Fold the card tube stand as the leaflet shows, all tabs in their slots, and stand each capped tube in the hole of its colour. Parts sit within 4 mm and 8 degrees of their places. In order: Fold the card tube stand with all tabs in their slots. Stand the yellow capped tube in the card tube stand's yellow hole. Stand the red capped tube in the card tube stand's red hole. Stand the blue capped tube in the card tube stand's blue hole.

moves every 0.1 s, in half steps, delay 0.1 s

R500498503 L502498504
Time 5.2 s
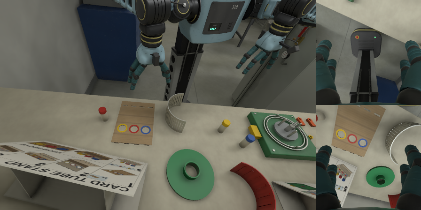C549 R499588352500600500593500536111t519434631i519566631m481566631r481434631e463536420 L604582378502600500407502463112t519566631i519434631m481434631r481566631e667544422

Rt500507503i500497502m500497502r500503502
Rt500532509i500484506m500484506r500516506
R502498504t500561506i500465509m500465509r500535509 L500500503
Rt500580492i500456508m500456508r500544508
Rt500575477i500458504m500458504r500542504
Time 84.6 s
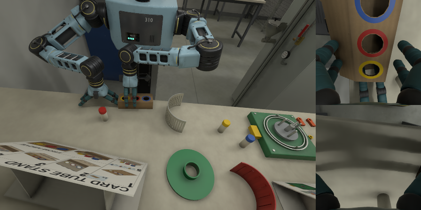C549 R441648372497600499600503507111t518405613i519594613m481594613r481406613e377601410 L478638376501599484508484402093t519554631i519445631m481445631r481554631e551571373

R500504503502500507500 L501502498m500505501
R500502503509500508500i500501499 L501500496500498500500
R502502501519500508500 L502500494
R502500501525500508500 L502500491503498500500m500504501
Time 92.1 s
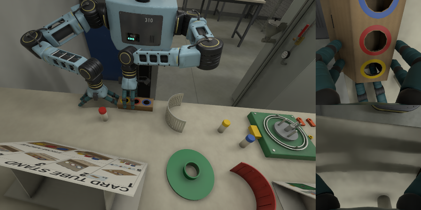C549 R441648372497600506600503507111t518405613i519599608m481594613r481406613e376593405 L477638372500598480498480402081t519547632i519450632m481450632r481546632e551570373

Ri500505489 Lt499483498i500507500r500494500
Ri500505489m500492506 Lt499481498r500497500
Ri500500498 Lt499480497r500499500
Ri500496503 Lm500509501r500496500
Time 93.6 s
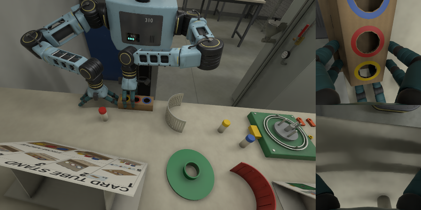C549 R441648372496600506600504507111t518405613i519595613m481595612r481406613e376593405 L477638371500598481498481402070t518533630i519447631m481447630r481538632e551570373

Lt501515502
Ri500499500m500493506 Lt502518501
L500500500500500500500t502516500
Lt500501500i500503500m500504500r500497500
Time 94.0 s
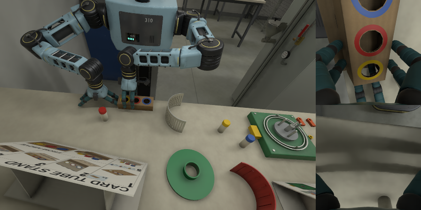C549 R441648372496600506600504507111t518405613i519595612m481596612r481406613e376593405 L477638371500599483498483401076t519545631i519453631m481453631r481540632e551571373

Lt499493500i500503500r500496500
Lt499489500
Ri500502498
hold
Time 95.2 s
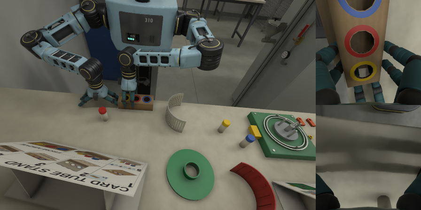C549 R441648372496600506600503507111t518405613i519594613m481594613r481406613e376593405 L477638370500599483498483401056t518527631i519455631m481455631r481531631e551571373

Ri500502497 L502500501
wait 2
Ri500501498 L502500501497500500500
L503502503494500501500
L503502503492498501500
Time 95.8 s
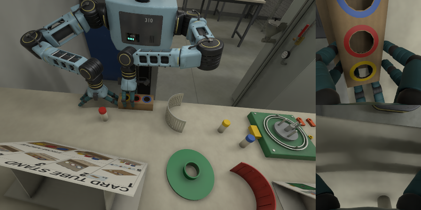C549 R441648372496600506600503507111t518405613i519596612m481595612r481406613e376593405 L477638370500599483498483401056t518527630i519455631m481455631r481531631e551571373

hold
L502502501494498501500
hold
hold
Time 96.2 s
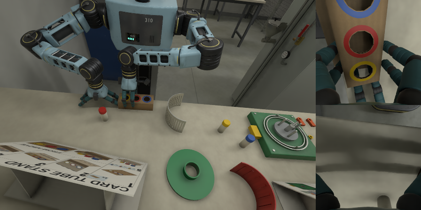C549 R441648372496600506600503507111t518405613i519593614m481594613r481406613e376593405 L477638371500598480498480402056t518526630i519454631m481455631r481531631e551570373

hold
Ri500504496 Lt500508500i500501500m500498500r500505500
Ri500504495 Lt500514500i500501500m500497500
L502500501t500518499i500501500m500496500
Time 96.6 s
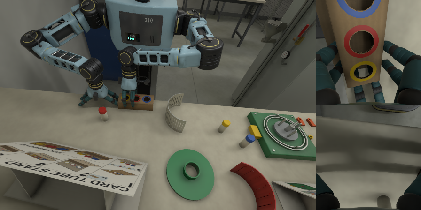C549 R441648372496600506600503507111t518405613i519593614m481594613r481406613e376593405 L477638371500598479498479402057t518527630i519454631m481454631r481532631e551570373

Ri500504495 Lt500517498i500501500m500496500
Ri500506494 Lt500503500m500499500
Ri500507493 Lt500493501m500501500r500499500
Ri500507493 Lt500488501i500502500m500502500r500498500
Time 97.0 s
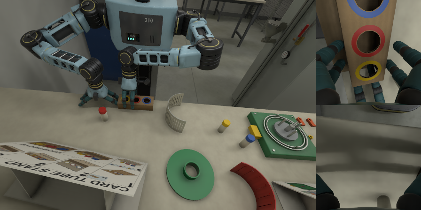C549 R441648372496600506600503507111t518405613i519593614m481594613r481406613e376593405 L477638371500598479499479402075t518545630i519454631m481451631r481537631e551570373

L502500501i500501500m500502500r500497500
Ri500504496 Lt500495500r500496500
Ri500499500 Lt500495500r500495500
Ri500497503 Lt500493500i500501501
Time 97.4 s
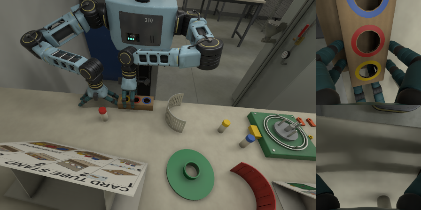C549 R441648372496600506600503507111t518405613i519598610m481595613r481406613e376593405 L477638370500598479499479402066t518535630i519454631m481452631r481536631e551570373

Lt500492500r500495500
Lt500492500i500502501r500497500
Li500504501r500499500
Lt500495499i500506500m500501500r500501500
L503502503497500500500
hold
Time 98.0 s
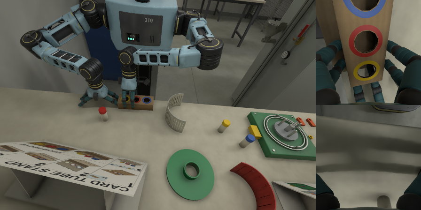C549 R441648372496600506600503508111t518405613i519595613m481595613r481406613e376593405 L477638370500598479499479402063t518532631i519452631m481452631r481534631e551570373

L503502503494498501500t500502499i500502499r500502499
L503502503494498501500t500503499i500503499r500503499
Lt500503499m500502500r500502500
Li500504500m500501500r500500501
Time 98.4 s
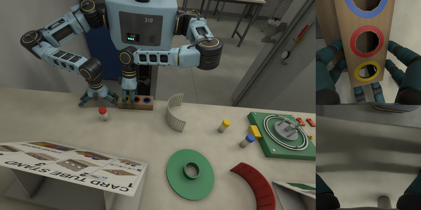C549 R441648372496600506600503507111t518405613i519595613m481595612r481406613e376593405 L477638371500597477499477403065t518535630i519453630m481453631r481536631e550570373

Lt500498500i500504501r500499500
Lt500496501i500504502r500499500
Lt500493502
Lt500492502i500503502
Lt500491501
R500502503 Lt500491499
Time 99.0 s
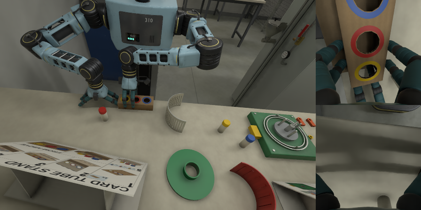C549 R441648372496600506600504507111t518405613i519595613m481595612r481406613e376593405 L477638371500597476499476403064t518534632i519454631m481453631r481536631e550570373

R502494501499500507500 Lt500492497i500505500
R493488502496500507500 Lt500494496i500505499m500501501
R479484503495500506500
R469474506492500504500
R468458507487500503500
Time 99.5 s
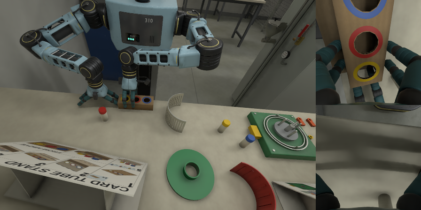C549 R440646372494600505600505507111t518405613i519595613m481592614r481406613e375592406 L477638370500597476499476403063t518531630i519452631m481452631r481536631e550570373

R476442506483500502500m500501499
R491432505482500500500m500504496
R510438503484500500500m500505496
R529458503486500498500
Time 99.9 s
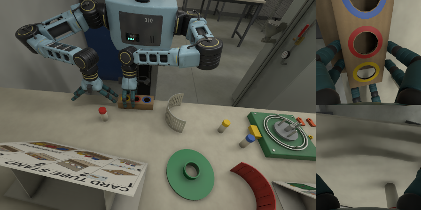C549 R435639372494600496600506507111t518405613i519595613m481591616r481406613e371588410 L477638371500597476499476403063t518531629i519452631m481452631r481536631e550570373

R540482502490500499500
R537502502m500501499
R529514503497500500500
R516520503
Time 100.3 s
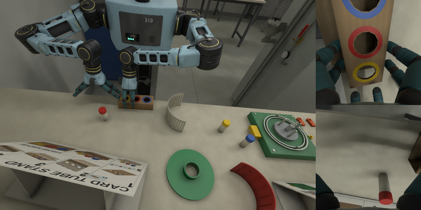C549 R439634372494599490600506507111t518405613i519595613m481594613r481406613e373588407 L477638371500597476499476403063t518531629i519452631m481451631r481536631e550570373

R507524501
R502524501
R502520501
hold
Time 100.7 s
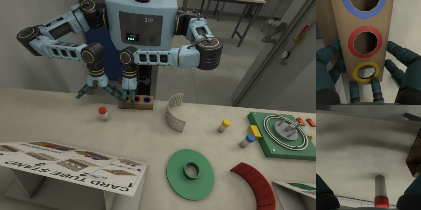C549 R442637372495599489600506506111t518405613i519596611m481595613r481406613e374589406 L477639371500597476499476403063t518531629i519452631m481451631r481536631e550570373

Ri500497503
R503510503m500499501
Ri500496504
Ri500495504
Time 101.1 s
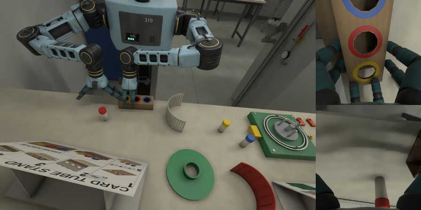C549 R442638372498599490600503506111t518405613i519597610m481595612r481406613e373589407 L477639371500597476499476403063t518531629i519452631m481451631r481536631e551570373

R503506503i500495505
R502494501i500494505
R498482499m500499501
R496472499
R494466501 L502496501
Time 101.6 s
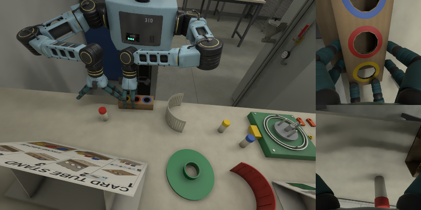C549 R442637372498599490600503506111t518405613i519595612m481595613r481406613e373589407 L477639371500597476499476403063t518531629i519452631m481451631r481536631e550570373

R493470502 L502494501
R496476502i500503498 L502490501
Ri500504497 L502490501
L502490501
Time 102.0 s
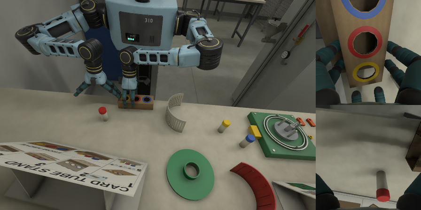C549 R441633372495599489600506506111t518405613i519590616m481594613r481406613e373588406 L477638370500597476499476403063t518531629i519452631m481451632r481536631e550570373

L502492501
Ri500501499
R500498503
hold
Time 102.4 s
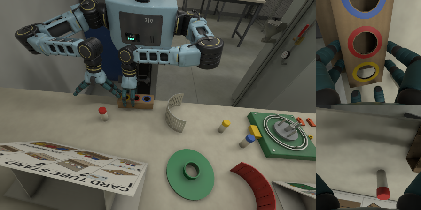C549 R441632372494599489600506506111t518405613i519594613m481594613r481406613e373587406 L477637370500597476499476403063t518531629i519452631m481451632r481536631e551569373

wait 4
L503498503
hold
hold
hold
L504500495
L506502487500502500500
L506502474500504500500
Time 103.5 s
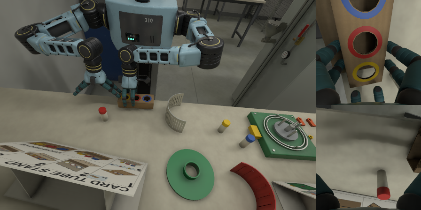C549 R441632372494599489600506506111t518405613i519595613m481594613r481406613e373587406 L477636370500597476499476403063t518531629i519452631m481451632r481536631e551569373

L507500464500506500500
L505502460
L505504460497506500500
L504508467
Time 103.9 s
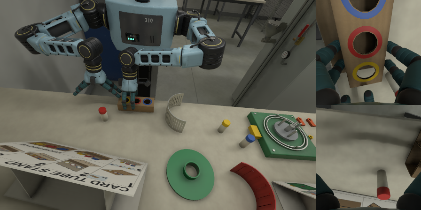C549 R441632372494599489600506506111t518405613i519595613m481594613r481406613e373587406 L478637365499597476497476403063t518531629i519452631m481451632r481536631e552569373

L504508477
L503508487500502500500
L499508494
hold
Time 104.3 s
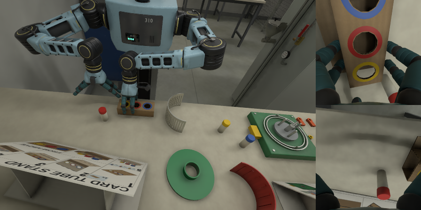C549 R441632372494599489600506506111t518405613i519595613m481594613r481406613e373587406 L478638360499597475495475403063t518531629i519452631m481451632r481536631e553570374

hold
L502502501
hold
hold
